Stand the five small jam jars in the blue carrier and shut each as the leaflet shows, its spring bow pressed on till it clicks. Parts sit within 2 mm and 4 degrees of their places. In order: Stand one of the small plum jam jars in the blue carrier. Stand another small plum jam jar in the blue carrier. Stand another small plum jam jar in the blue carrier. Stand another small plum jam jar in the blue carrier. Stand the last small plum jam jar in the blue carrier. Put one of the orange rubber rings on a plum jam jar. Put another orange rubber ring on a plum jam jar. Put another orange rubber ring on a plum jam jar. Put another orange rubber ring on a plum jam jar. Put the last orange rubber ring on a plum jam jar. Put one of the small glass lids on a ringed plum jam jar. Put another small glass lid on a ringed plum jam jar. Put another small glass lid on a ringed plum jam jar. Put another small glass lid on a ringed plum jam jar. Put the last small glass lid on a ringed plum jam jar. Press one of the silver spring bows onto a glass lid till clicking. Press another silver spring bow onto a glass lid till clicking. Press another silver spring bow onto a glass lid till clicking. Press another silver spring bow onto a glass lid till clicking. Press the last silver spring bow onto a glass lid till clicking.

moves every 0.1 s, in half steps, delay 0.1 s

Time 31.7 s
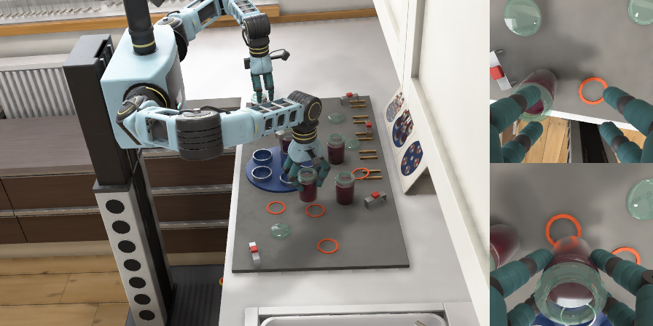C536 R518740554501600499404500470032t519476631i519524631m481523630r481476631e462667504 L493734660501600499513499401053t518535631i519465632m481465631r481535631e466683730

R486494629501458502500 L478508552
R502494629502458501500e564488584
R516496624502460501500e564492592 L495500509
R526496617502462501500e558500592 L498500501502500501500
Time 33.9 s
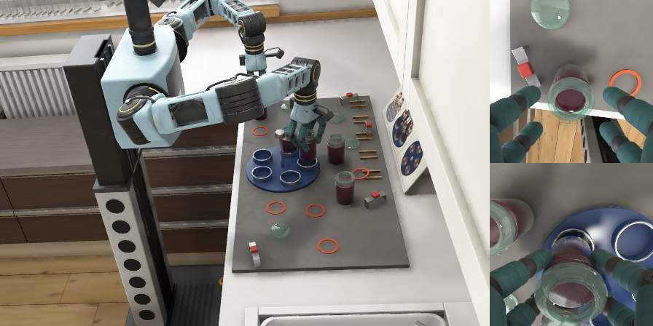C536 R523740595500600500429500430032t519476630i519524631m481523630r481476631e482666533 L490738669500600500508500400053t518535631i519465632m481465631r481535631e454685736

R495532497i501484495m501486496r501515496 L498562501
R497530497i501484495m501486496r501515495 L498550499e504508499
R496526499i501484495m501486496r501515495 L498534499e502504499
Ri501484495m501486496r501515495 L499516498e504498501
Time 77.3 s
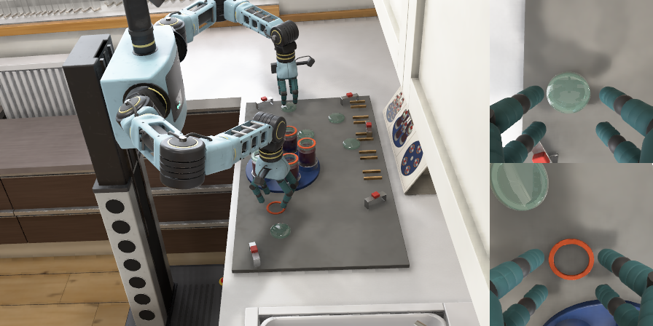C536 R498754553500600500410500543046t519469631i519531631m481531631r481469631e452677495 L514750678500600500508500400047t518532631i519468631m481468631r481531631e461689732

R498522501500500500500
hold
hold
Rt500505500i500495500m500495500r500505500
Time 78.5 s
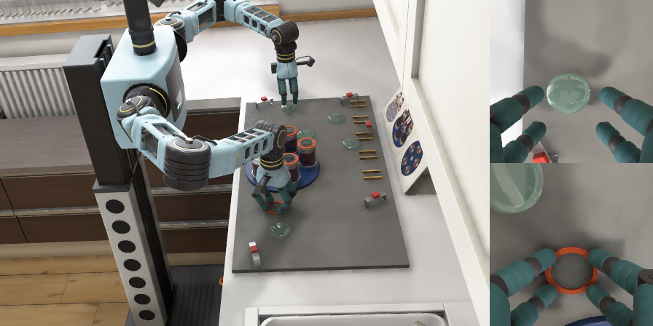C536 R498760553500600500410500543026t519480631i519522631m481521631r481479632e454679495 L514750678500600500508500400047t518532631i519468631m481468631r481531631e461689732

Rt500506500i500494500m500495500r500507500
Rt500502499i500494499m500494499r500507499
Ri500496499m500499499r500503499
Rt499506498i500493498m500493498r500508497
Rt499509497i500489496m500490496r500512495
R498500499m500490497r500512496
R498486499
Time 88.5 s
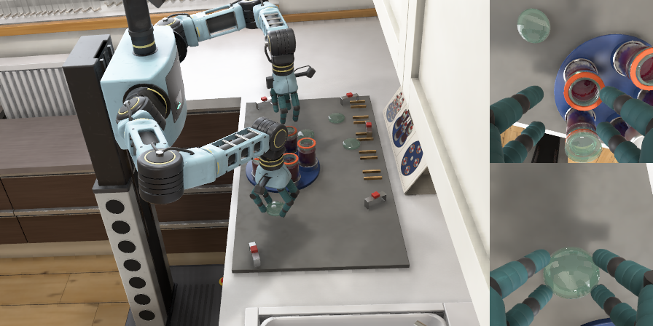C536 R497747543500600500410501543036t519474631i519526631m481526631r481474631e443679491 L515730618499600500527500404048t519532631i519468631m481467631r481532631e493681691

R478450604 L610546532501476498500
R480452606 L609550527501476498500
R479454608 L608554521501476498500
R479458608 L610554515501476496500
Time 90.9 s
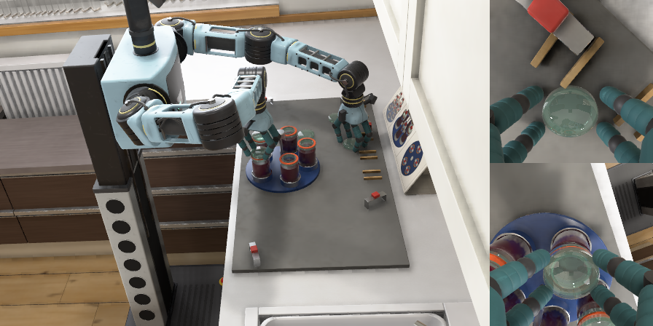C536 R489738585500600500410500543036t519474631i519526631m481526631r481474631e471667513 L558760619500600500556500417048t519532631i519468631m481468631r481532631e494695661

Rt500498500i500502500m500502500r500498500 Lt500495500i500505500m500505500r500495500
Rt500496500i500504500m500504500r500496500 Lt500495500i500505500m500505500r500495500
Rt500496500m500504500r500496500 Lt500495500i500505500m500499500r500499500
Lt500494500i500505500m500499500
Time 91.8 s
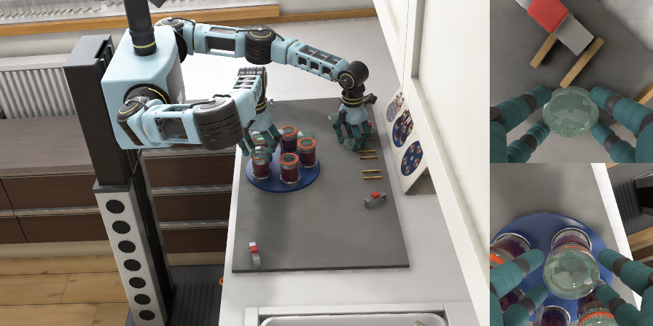C536 R489737585500600500410500543047t519469631i519531631m481531631r481469631e470666513 L558760619500600500556500417032t519524631i519475631m481472631r481527631e494695661

R512456449e459492460 L495476503
R518464418e441504441 L488456497
R522472396 L475436485
R523480384500500500500 L457426474
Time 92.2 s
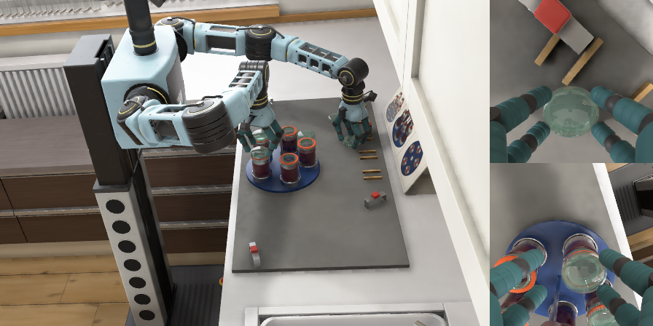C536 R492730576500600501410500543047t519469631i519532631m481532631r481469631e461666504 L558755618501600500557499417032t519524631i519475631m481472631r481527631e495692664

R524486380 L439424465t500497499i500505499m500507499r500493498
R526488381 L427430457t500496499i500506499r500492498
R525490383 L418438451
R525492385 L415446446
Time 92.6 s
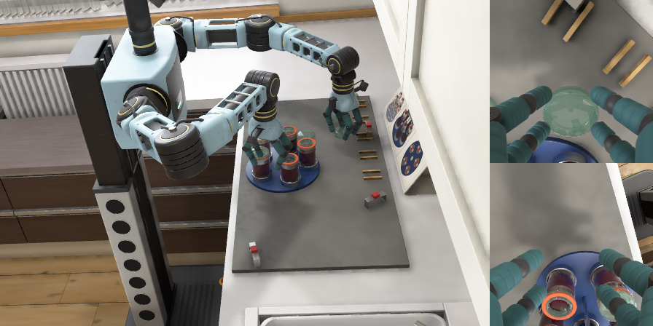C536 R497727555500600502410499543047t519469631i519532631m481532631r481469631e447673493 L548742611501600500557499418032t519524631i519475631m481472631r481527631e496686669

R523494390 L411452445m500508499
R522496404 L413458446
R516496424 L415464448
R511496451 L425472455
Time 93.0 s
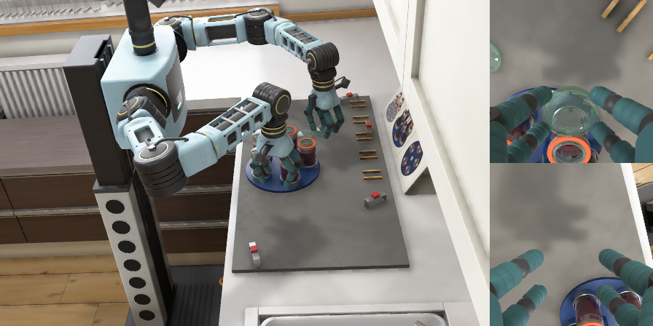C536 R501726538500600502410499543047t519469631i519532631m481532631r481469631e441677490 L535735602501600500557499418032t519523631i519476631m481472631r481527631e496683669

R505498474 L440480463
L459488476
L478492488
L490496497
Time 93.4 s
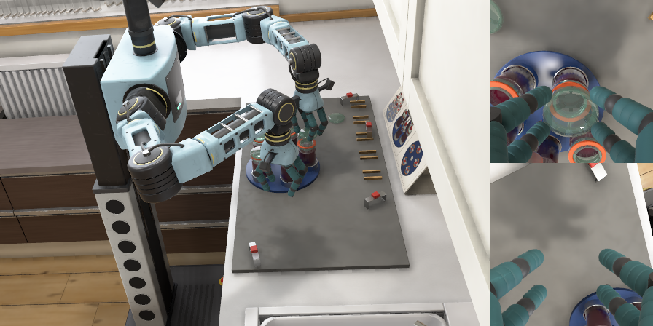C536 R502726531500600501410499543047t519469631i519532631m481532631r481469631e438678489 L523731595501600500557499417032t519523631i519476631m481472631r481527631e495681667

hold
hold
L499516504
L501534504
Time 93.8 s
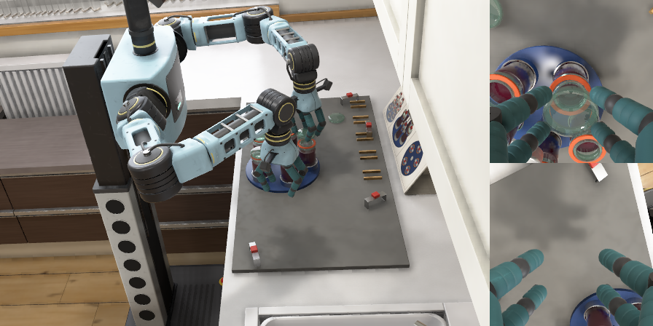C536 R502726531500600501410500543047t519469631i519532631m481532631r481469631e438678489 L523731595500600500557499417032t519523631i519476631m481472631r481527631e495682666

L501538504
L499530504
L499516504500500500500
R498498506 L497506503t500498500i500504499m500505499r500495499
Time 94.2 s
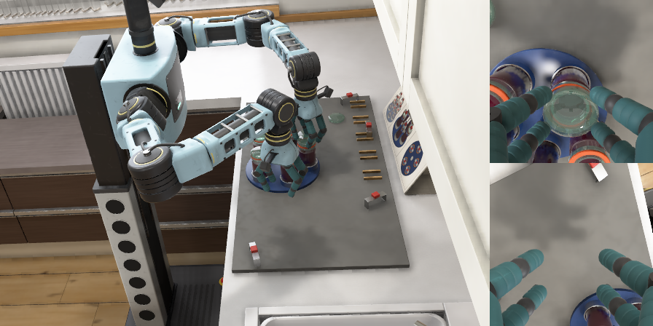C536 R502726531500600501410500543047t519469631i519532631m481532631r481469631e438678489 L523737595500600500556500417032t519523631i519476631m481472631r481527631e495684667

R505500520e517488507 Lt500499500i500501500m500502500r500498500
R517504538e534480513 L498496501t500501500i500499500m500499500r500501500
R530508564e559470526 L499480504t500503500i500497500m500497500r500503500
R541510586 L499462510t500505500i500495500m500495500r500505500
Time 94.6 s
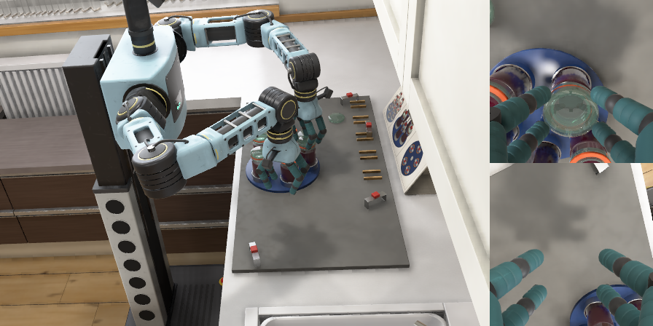C536 R504726535500600501410500543047t519469631i519532631m481532631r481469631e441677490 L523737595500600500556500417034t519525631i519474631m481471631r481528631e495684667

R545508603 L508456539t500507500i500493500m500495500r500505500
R546506614 L515460575i500495500m500498500r500502500
R544502620 L521472605
R541500623 L524478618
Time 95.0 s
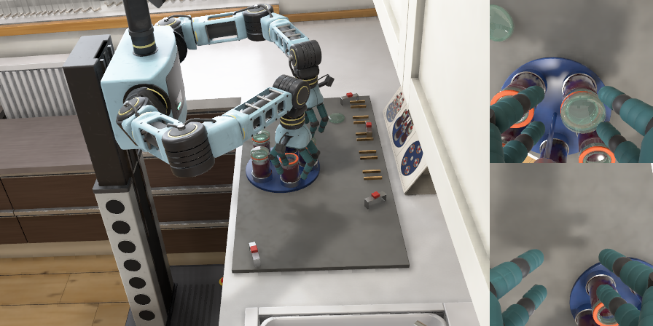C536 R514728555499600500410499543047t519469631i519532631m481532631r481469631e460670501 L526730605501600500556499417047t519532631i519468631m481467631r481532631e495681676

R539498624e581478582 L525484623
R536498621e576480589 L525488623
R533498623 L524490625
R531498622 L526492625
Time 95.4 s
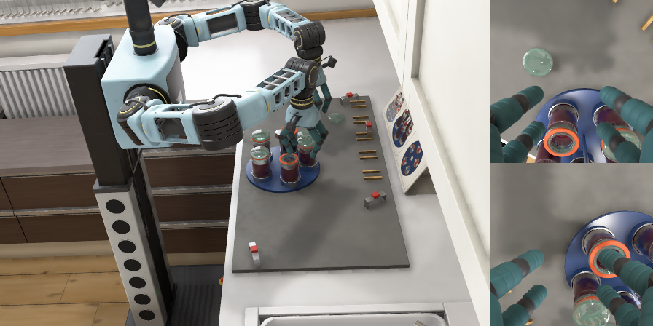C536 R520728574499600500410499543047t519469631i519532631m481532631r481469631e470667512 L530728624501600499556499417048t519532631i519468631m481467631r481532631e493681689

R529500624 L527492623
R526502625 L527494623
R522508624 L527494623
R518512625 L525494621
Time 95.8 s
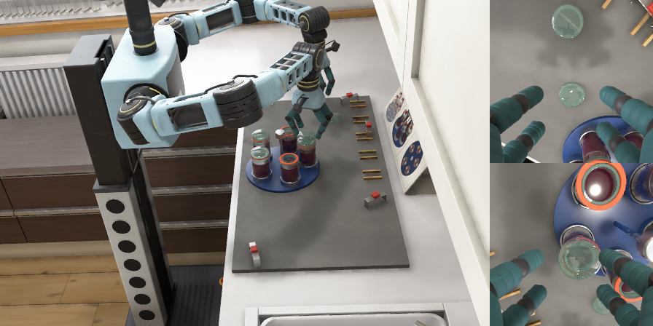C536 R526729598499600500410499543047t519469631i519532631m481532631r481469631e483667535 L536726648500600499556499417048t519532631i519468631m481467631r481532631e486682707

R515520622 L523494614
R511528621 L521494605
R504542615 L518496586
R498556607 L514496564
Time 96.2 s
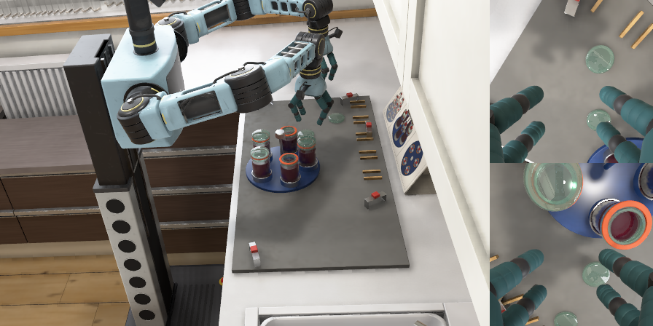C536 R528734620499600500410499543047t519469631i519532631m481532631r481469631e487671555 L540726668500600499557499418048t519532631i519468631m481467631r481532631e481682715

R490568591 L507498535
R485576571 L500498515
R485570550
R486556529 L497498497
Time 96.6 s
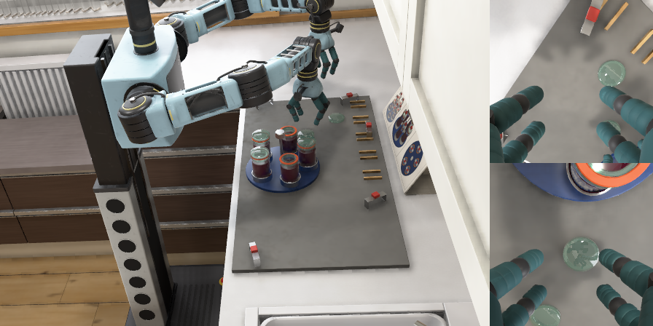C536 R527745633499600500410499543047t519469631i519532631m481532631r481469631e487677567 L541726673500600499556499417048t519532631i519468631m481467631r481532631e479682717

R490534516
hold
hold
hold
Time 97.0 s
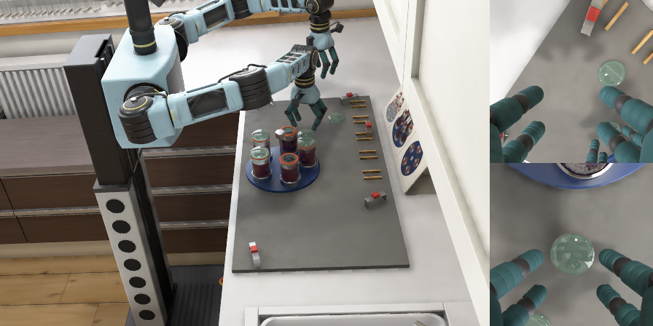C536 R526750636500600500410500543047t519469631i519532631m481532631r481469631e487681571 L541726673500600500557500417048t519532631i519468631m481467631r481532631e479682717

hold
hold
R497498495
R498498493 L497498495
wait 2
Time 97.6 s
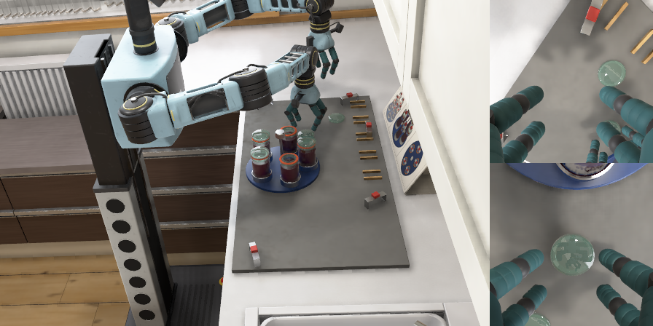C536 R526750636500600500410500543047t519469631i519532631m481532631r481469631e487681570 L541726672500600500557500417048t519532631i519468631m481467631r481532631e480682717

hold
hold
R495524497
R493546496
R492554498
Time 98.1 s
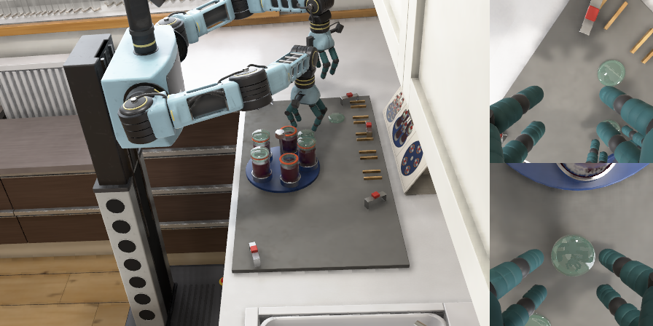C536 R526751635500600500410500543047t519469631i519532631m481532631r481469631e487681570 L541726672500600500556500417048t519532631i519468631m481467631r481532631e480682717

R494544498
hold
R497510497
hold
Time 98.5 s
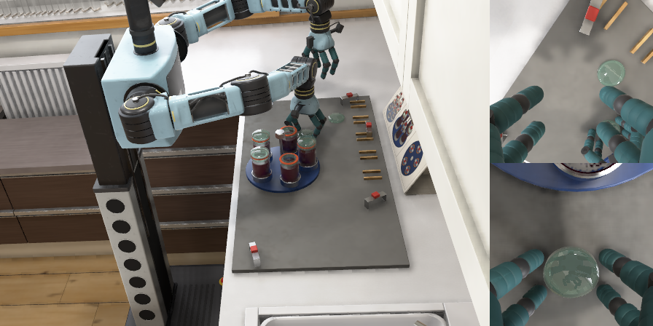C536 R525760635500600500410500543047t519469631i519532631m481532631r481468631e487685571 L541726672500600500556500417048t519532631i519468631m481467631r481532631e480682717

hold
Rt500505500i500495500m500495500r500505500
hold
Rm500495500
Rt500505500i500495500m500495500r500505500
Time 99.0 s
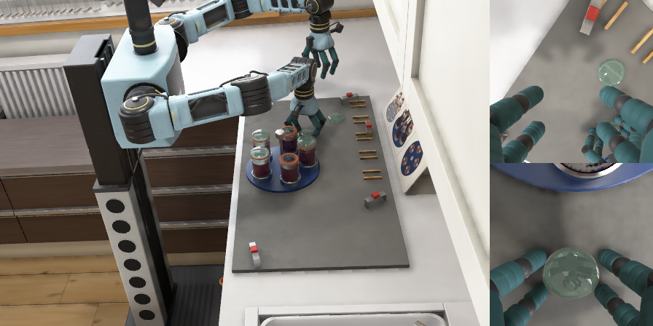C536 R525760635500600500410500543042t519472631i519530631m481529631r481470631e487685571 L541726672500600500557500418048t519532631i519468631m481467631r481532631e480682717

R499498498i500495500m500495500r500505500
R499484498t500499500i500495500m500501500r500505500
R499466496t499500500i500499500m500499500r500501500
R501438488t500504499i500495498m500493498r500505498
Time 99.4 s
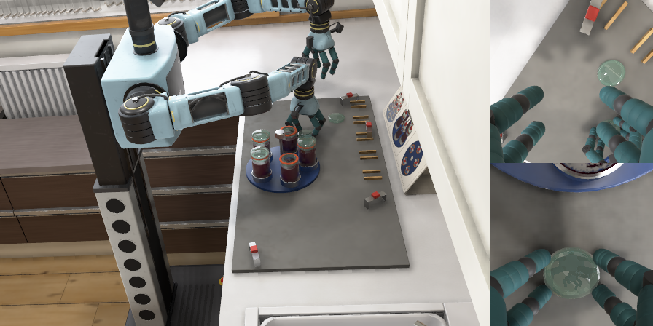C536 R525759635500600500410500543036t519474631i519526631m481527631r481473631e487685571 L541726672500600500557500417048t519532631i519468631m481467631r481532631e480682717

R504416476t500506499i500493498m500491498r500507498
R504406454t500505499r500508498
R503406435
R501418413e498448423
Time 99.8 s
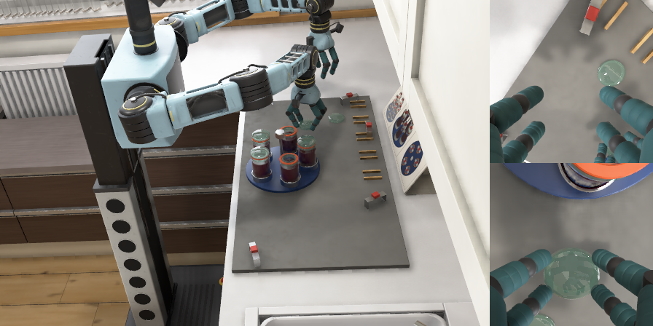C536 R526747632501600501410500543034t519475631i519526631m481526631r481474631e488678566 L541726672500600500556500417048t519532631i519468631m481467631r481532631e480682717

R496430400e491450411
R490444390 Le503496497
R486456384
R480466381
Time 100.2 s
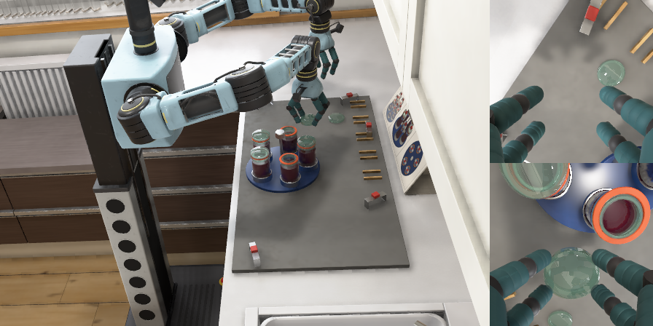C536 R526734616501600501410500543034t519475631i519526631m481526631r481474631e486669550 L541726672500600500557500417048t519532631i519468631m481467631r481532631e480682717

R475476379
R466484381
R457492383
R447502397
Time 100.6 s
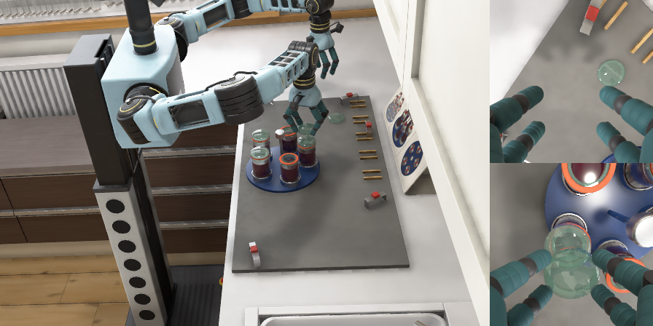C536 R522729595501600501410500543034t519475631i519526631m481526631r481474631e481665530 L541726672500600500557500417048t519532631i519468631m481467631r481532631e479682717

R439508413
R439512440
R446512463
R465510484
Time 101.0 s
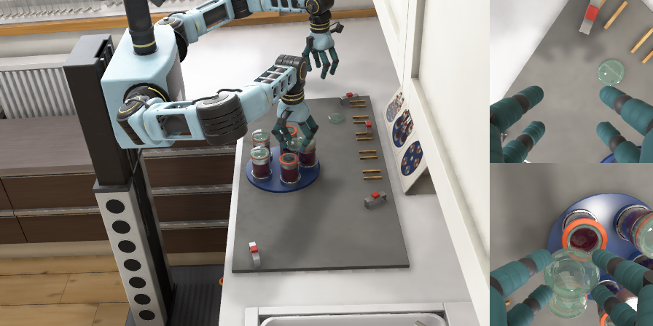C536 R513730579501600501410501543034t519475631i519526631m481526631r481474631e472666514 L541725672500600500557500417048t519532631i519468631m481467631r481532631e479682717

R481504493
hold
R496500499
hold
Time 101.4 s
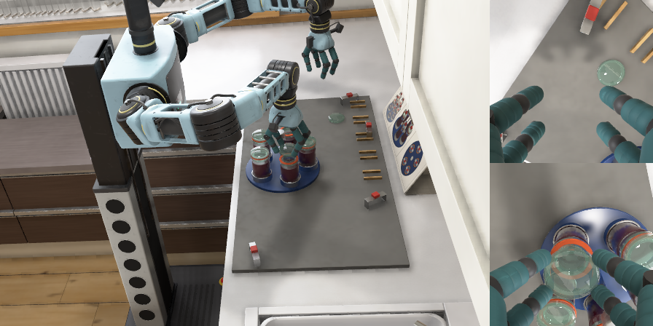C536 R509731577500600500410500543034t519475631i519526631m481526631r481474631e470667512 L541726672500600500556500417048t519532631i519468631m481467631r481532631e479682717

hold
hold
hold
R498500501
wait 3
R498516499 L505516489
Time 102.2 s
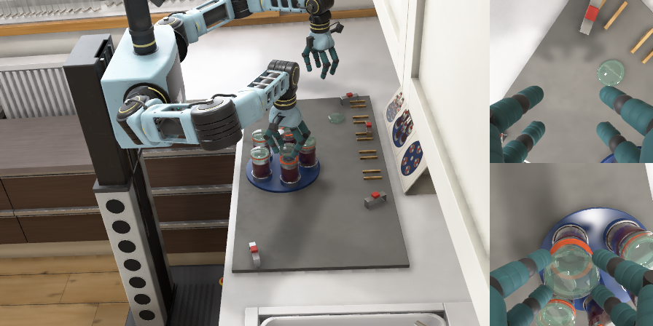C536 R509731578500600500410500543034t519475631i519526631m481526631r481474631e470667512 L541726672500600500557500417048t519532631i519468631m481467631r481532631e479682717

R500532500 L513534475
R500536500 L524560457
R501528498 L534578445
R499516498 L537588440
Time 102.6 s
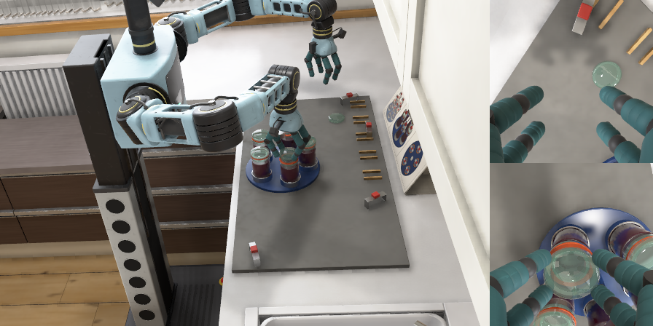C536 R509736578500600500410500543034t519475631i519526631m481526631r481474631e471668512 L543731669500600500556500417048t519532631i519468631m481467631r481532631e482684714

Rt500503499i500495499m500495499r500505499 L535588441
Rt500501500i500498500m500498500r500502500 L525576453
R498496499t500499500i500501500m500501500r500499500 L518560465
R498480499t500497500i500503500m500503500r500497500 L509536482
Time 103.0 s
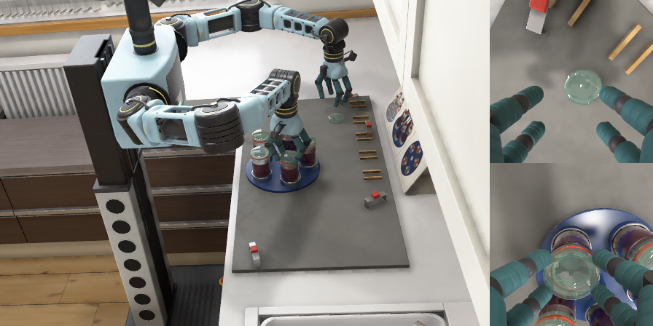C536 R509738578500600500410500543035t519475631i519526631m481527631r481474631e471669512 L550746659499600500556500417048t519532631i519468631m481467631r481532631e488689704

R505462495498504499500t500495500i500505500m500505500r500495500
R535462478498514499500t500494500i500506500m500505500r500495500
R569474459500526500500t500504500i500496500m500495500r500505500
R595492441500534500500t500505500i500495500m500495500r500505500e510504511
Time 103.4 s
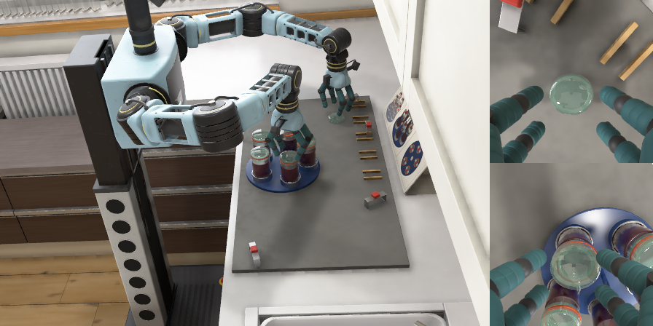C536 R511733576500600500411500546044t519470631i519530631m481531631r481470631e471668512 L551751656500600500556500417048t519532631i519468631m481467631r481532631e489691702

R607504432500538500500m500495500r500505500e516508517
R612514429498540499500t500505500i500495500m500495500r500505500e524514525
R610520430499540498500i500495500m500495500r500505500e531520531
R610526430499540498500t500501500i500498500m500497500r500502500
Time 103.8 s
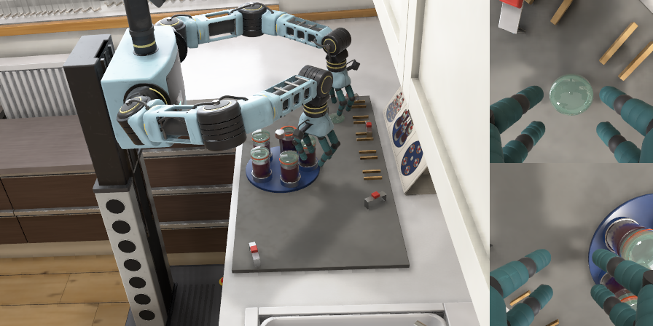C536 R529733566499600500423499564034t519476631i519525631m481525631r481475631e473669514 L551751656500600500556500417048t519532631i519468631m481467631r481532631e489691702

R607532432499540498500t500504499i500493498m500492498r500507498
R600540436499538498500t500502499i500497499m500497499r500503499
R590546443499536496500t500504499i500494498m500494498r500506498
R567546458499530496500t500499501i500502501m500502501r500498501
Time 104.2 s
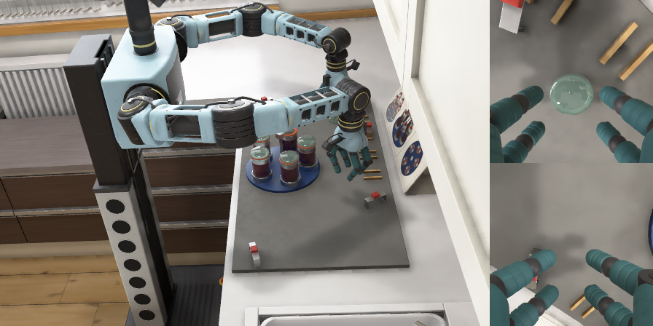C536 R549738554498600501440498580024t519480630i519520630m481519630r481481630e480674522 L551751656500600500556500417048t519532631i519468631m481467631r481532631e489691702

R545542471497522495500
R521528485
R506514493499506498500i500501501
hold
